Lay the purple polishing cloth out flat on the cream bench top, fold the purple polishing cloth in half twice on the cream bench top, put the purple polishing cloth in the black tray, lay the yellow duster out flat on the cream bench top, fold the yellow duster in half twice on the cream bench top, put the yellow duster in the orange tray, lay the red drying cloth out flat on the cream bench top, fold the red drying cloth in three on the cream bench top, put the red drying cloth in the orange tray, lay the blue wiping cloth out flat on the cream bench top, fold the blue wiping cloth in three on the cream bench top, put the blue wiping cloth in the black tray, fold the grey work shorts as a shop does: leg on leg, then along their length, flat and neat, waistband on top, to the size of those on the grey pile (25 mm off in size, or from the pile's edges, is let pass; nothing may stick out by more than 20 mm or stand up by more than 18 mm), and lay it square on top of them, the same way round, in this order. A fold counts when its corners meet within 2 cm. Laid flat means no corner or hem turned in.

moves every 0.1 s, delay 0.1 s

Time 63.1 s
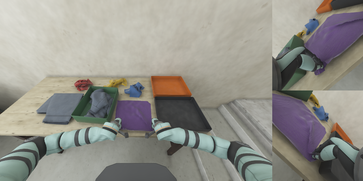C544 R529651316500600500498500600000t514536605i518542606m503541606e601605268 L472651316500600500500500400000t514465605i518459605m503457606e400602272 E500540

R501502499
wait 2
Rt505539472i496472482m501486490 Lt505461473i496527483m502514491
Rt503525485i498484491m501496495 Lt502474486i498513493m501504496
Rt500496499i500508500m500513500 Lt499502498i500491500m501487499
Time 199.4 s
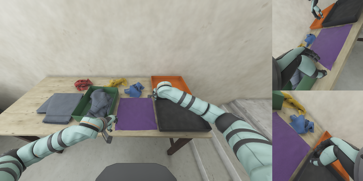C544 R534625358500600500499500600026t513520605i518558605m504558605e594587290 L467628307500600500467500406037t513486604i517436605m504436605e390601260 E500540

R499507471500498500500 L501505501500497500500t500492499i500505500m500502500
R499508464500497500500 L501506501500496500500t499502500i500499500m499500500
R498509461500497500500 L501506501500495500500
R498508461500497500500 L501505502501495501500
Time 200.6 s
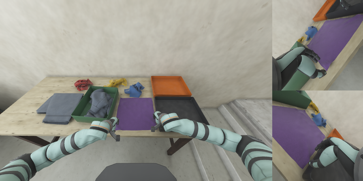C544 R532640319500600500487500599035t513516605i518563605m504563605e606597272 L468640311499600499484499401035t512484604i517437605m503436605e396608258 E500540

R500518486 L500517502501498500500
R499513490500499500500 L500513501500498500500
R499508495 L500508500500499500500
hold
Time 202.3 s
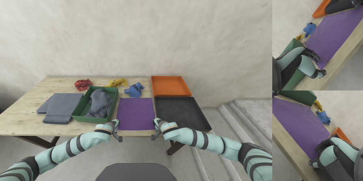C544 R532649314500600500485500599035t513516605i518563605m504563605e606601266 L469649312499600500487500401035t512484604i517437605m503436605e398611256 E500540

R500508499 L499508500
L500504500
R500502499
R500502499
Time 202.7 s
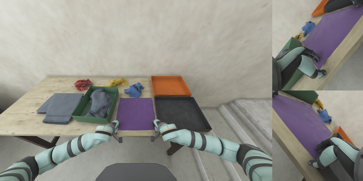C544 R532652314501600500485500599035t513516605i518563605m504563605e606602265 L468652313500600500487500401035t512484604i517437605m503436605e398610256 E500540

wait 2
L500502499
R500503500 L500503499
R500504500 L500504499
hold
R500503499 L500504499
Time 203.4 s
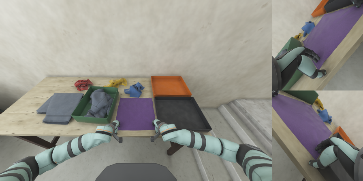C544 R532653314501600500485500599035t513516605i518563605m504563605e606603265 L468653313500600500487500401035t512484604i517437605m503436605e398610256 E500540

R500504499 Lm501500501
Li501500501
R500504499
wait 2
Rt500504500i500498500m500498500 Lt500498500i500504500m500503500
Rt500509500i500492500m500492500 Lt500492500i500509500m500508500
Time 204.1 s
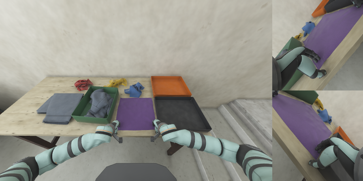C544 R532653314501600500485500599035t513516605i518563605m504563605e606603265 L468653313500600501487501401035t512485604i518437606m504437605e398611256 E500540

R500504499499500500500t500513500i500488500m500488500 L500504499t500489501i500513500m500512500
Rt500512500i500488500m500488500 Lt500489501i500512500m500511500
R500504500t500504499i500498500m500499500 Lt500496500m500506500
Rt501508497i499495498m500498499 L500504500t500495499m500504499
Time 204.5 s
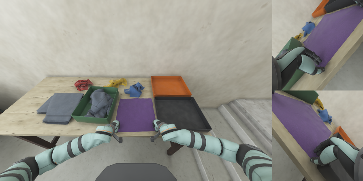C544 R532653314501600500485501599013t513526605i518552605m504552605e606603266 L469652313500600501487501401012t512474605i518449606m504449606e398610256 E500540

R500503499t501512497i499493498m500497499 Lt501495498i500505498
Rt501511497 Lt501491498i499507498m500503499
R500503500 L499503499t501490497i499507497m500503499
Rm500498500
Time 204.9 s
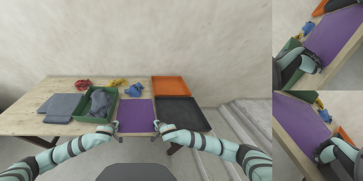C544 R532653314501600499485501599000t514536602i517546604m504549604e605603265 L469653313500600500487500401001t513467603i517455604m504452604e398610256 E500540

R500503499i500498499 L500503499i500504499
Rt500502499m500499500 Lt500498500i500502500
R500501500t499493502i501504501m500502501 L500501499
Rt500497502i500501501m500501501 Li500503499
Rt500502500i500498500m500499500 Lt501496499m500501500
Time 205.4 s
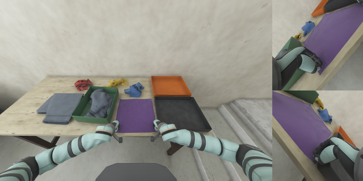C544 R532653314501600499485501599000t513536602i517547604m504548604e605603265 L468653313500600500487500401000t513465603i517456604m504454604e398610256 E500540

Rt501507498i500496499
Rt501507498i500496499m500498500 Lm500501500
Rt500504499m500498500 Lt500497499
Rt500504499i500496499 Lt501495498i500505499m500501500
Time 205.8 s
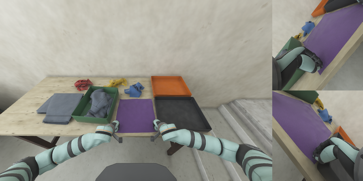C544 R532653314501600499485501599000t513538602i518546604m504546604e605603265 L468653312500600500487500401000t513464603i517456604m504455604e398610256 E500540

R500501499t499496502i500500501m500499501 L500501499i500505498
Rt500499502i500498501m500497501 Lt501494498m500501500
Ri500497501m500496501 Li499505498m500501500
Rt500503501i500495500m500495500
Rt500505500i500494499m500495500
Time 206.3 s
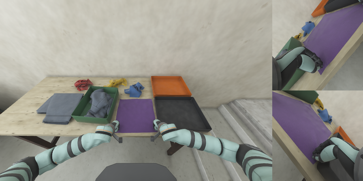C544 R532653314501600499485501599000t512535604i518545606m504544606e605603265 L468653312500600500487500401000t513464603i518457604m504456604e398610256 E500540

Ri500496499m500499499 Li500506498m500501500
Rt501507498i499494498m500498499
Rt501513496i499490496m500495498 Lt501494498
Rt502515495i498489496m500494498
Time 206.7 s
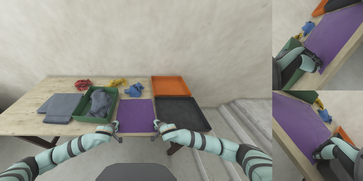C544 R532653314501600499485501599000t512536605i518543606m503541605e606603266 L468653312500600500487500401000t513464603i518457605m504456604e398610256 E500540

R500502500 Lm500501499
Li499506498
R500501500m501496498 L500501500
R499496499500501500500 L500496500500499500500m500501500
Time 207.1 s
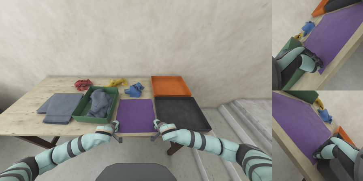C544 R532653314501600499485501599000t511538605i516543606m503539605e605603265 L468653312500600500487500401000t512464603i518457605m504457604e398610256 E500540

R499490499500502500500 L500490500500498500500
R499488500501502500500t503514495 L500488500t501493498
R499489499501502500500 L500489499500498500500
R500495499t502500500i502499500m500503500 L500494499m500502499
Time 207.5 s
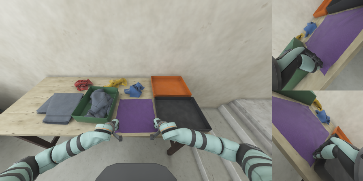C544 R532648314501600500488500599000t511538605i516543606m503539605e605603266 L468648313500600500489500401000t512464603i518457605m504457604e398611256 E500540

R500500499t502499500 Li499507497
Lt502493497
Rt501501499
Rt501503499i499497499
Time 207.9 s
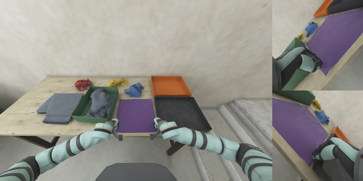C544 R532647314501600500488500599000t512536605i518543606m503541605e605603266 L468646313500600500490500400000t512464603i518458605m504457604e399611256 E500540

Rt501504499m500499500
Rt501504499
L500502500
Rt501503499m501500500
hold
L500502499
Rt501504499
R500501501t501503499 L500502501i499506498m500501500
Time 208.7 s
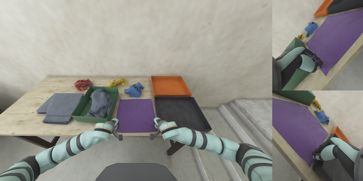C544 R532647314501600500488500599000t512536605i518543606m504541606e605603266 L468646313500600500490500400000t512464603i518458605m504457604e399611256 E500540

R500499508500501500500t501497500i500503500m499506500 L501499509t501500500i500499500m500495501
R500497516500502501500t501486500i500514501m499513500 L502496518501498500500t501513502i500487501m500486502
R500495526500503501500t501481500i501518501m500517501 L502494527501497500500t500520501i501481500m500483501
R500494533500504500500t500483499i500516499m500516499e491492520 L503492533500497500500t500518501i500483500m500485500e511494525
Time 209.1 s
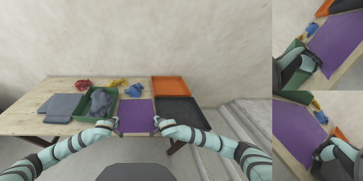C544 R532646318500600500490500599002t512532605i518547606m503547605e604602268 L469645317500600500491500400001t513467604i518454605m504452605e400611259 E500540

R499492535500504500500m500510499 L502491536500497500500
R498491536500503500500 L502491536501496500500
R498491535500503500500i500502500 L503492535501496500500
R498492535500504500500 L503492535501497500500
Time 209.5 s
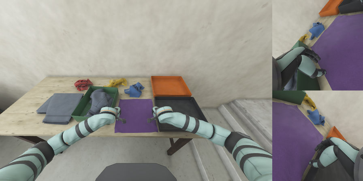C544 R531642334500600499495501600034t512516604i518562605m503562605e599599277 L470641333500600500497500400034t513484605i518438606m504437605e406608270 E500540

R499496536 L502496536501497500500
R499501537500501500500 L501501537500496500500e514489522
R500506537 L499505536500495500500
R501509536500500500500 L499508535500496500500
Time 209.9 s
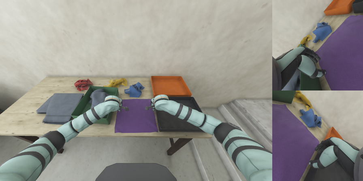C544 R531640350500600498499502600035t512515604i518563605m503563605e592595285 L471639349500600499502499400035t513484605i518437606m504437605e412604280 E500540

R501509535e482490516 L498509535500496500500
R502509535500500500500 L497509535500496500500
R502509536 L498509535500496500500
R501510534500500500500 L498508533500496500500
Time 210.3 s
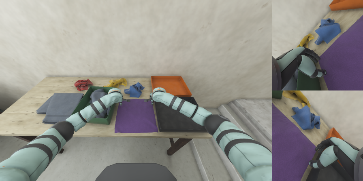C544 R531644367500600496499504600035t512515604i518563605m503563605e584592292 L470643365500600498509498400035t513484605i518437605m504437605e421599288 E500540

R500509527500500500500 L498507527500496500500
R500506518 L498506519
R500503507 L499503509501499500500
hold
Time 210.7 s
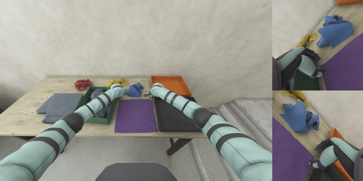C544 R531647379500600495499505600035t512515604i518563605m503563605e573588297 L469646377500600496514496401035t513484605i518437605m504437605e430594294 E500540

hold
hold
hold
hold
L500500499
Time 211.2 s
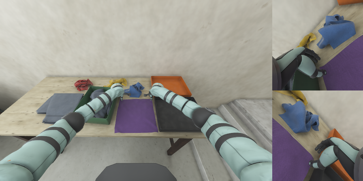C544 R531647379500600496499504600035t512515604i518563605m503563605e573588297 L469646378500600497514497401035t513484605i518437605m504437605e431593294 E500540

L500499499
hold
hold
R500501500 L500501500
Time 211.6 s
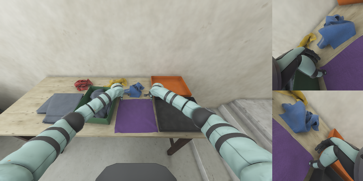C544 R531647379500600496499504600035t512515604i518563605m503563605e573589297 L469646378500600497514497401035t513484605i518437605m504437605e431593294 E500540

R498504500 L500506500
R495507500499500500500 L499510500499500500500
R494509499 L499512499
R494509499499500500500 L499512499499500499500
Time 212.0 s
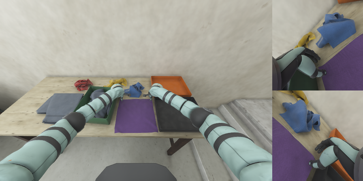C544 R530649380500600495499505600035t512515604i518563605m503563605e571589298 L469649379500600496514496401035t513484605i518437605m504437605e432593295 E500540

R497508499 L500510498
R499507499 L500507498
L500504498
hold
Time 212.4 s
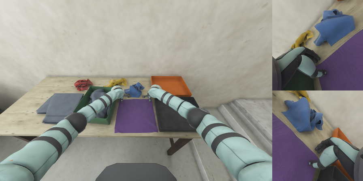C544 R529653380500600494499506600035t512515604i518563605m503563605e567589298 L469652378501600495514495401035t513484605i518437605m504437605e433594294 E500540

L500502499
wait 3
R499500499
Li500499500
hold
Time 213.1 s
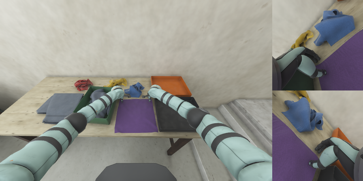C544 R528653380500600494499506600035t512515604i518563605m503563605e567589298 L469653379501600496514495401035t513484605i518437605m504437605e433594294 E500540

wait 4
R500502499 L499503499
R500503499
R500504499 Li501499500
hold
hold
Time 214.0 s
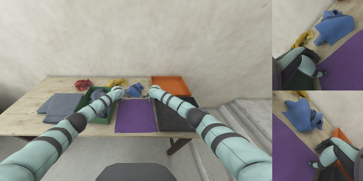C544 R528653380500600494499506600035t512515604i518563605m503563605e567590298 L469653379501600496514496401035t513485605i518437605m504437605e433594295 E500540

hold
Rt500505500i500495500m500495500 Lt500493500i500505501m500505501
Rt500511500i500489500m500490500 Lt500488500i500510501m500510501
Rt500511500i500488500m500489500 L500503499t500487500i500512500m500512500
Rt500510500i500488499m500491500 Lt500498499i500506499m500501499
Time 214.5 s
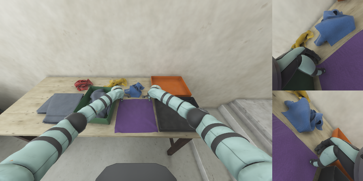C544 R528653380500600495499505600023t512522604i518558606m503556605e567589298 L469652379501600496514496401022t513477605i518440606m504444606e433594295 E500540

R500503498t500502500i500497499m500499500 Lt501493498i499507498m500503499
Rt501506498i500495498m500498499 Lt501490497i499508498m500504499
Rt501509497i500493498m500497499 L500502498t501489497i499509498m500506499
hold
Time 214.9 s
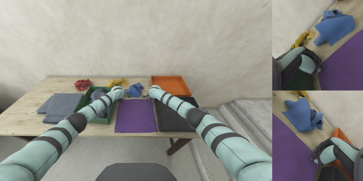C544 R528653380500600494499506600008t513530603i518550604m503551604e567590298 L469653379501600496514495401005t513467603i517449604m504449605e433594294 E500540

R500502499
Rm500499500 Lt500498500i500502500
R500500499t500502500m500499500
Ri499498500 Lt500498500m500501500
Rm500499500 Lt500497499i500503499m500502500
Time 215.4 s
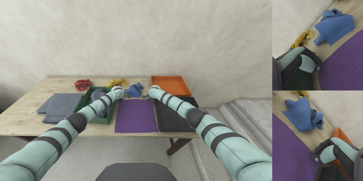C544 R528653380500600494499506600000t513536602i518546603m503547604e567590298 L469653378501600495514495401000t514463602i517453604m504452604e433594294 E500540

Rt500502499i500497499m500498500
Rt500503499i500497499 Lt500497499
Lt499507502i500496501m500498501
Rt500495503i500502502m500500502 Lt499503502i500501501m500503501
Rt500498503i500500502m500498502 Lt500502502
Ri500499501m500497501 Lt500499501m500504500
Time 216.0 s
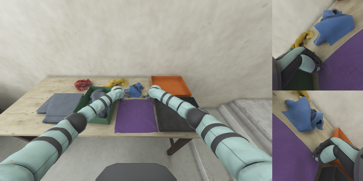C544 R528653380500600494499506600000t513535603i517545604m503546604e567590298 L469653378501600495514495401001t513466603i517453604m504453605e433594294 E500540

Rt500504500i500496500m500495500 Lt500497500i500504500m500505500
Rt500505500i500495500m500494500 Lt500496500m500505500
Rt500506500i500495499 Li500505500m500505500
Rt500507499i500495498 Lt500496500i500505499
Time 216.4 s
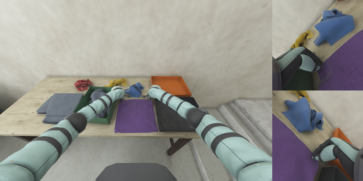C544 R528653380500600494499506600000t513534605i518543606m503541606e567589298 L469653378501600495514495401000t512465604i517455605m504459605e433594294 E500540

Rt501508498m501497499 Lt500494500i500506499
Rt501514496i499492497m501495498 Lt501495498i500504499m500502499
Rt502517494i499491496m501495497 Lt501490497i499507498m500504498
Rm500495497 Lt502484495i499510496m501506497
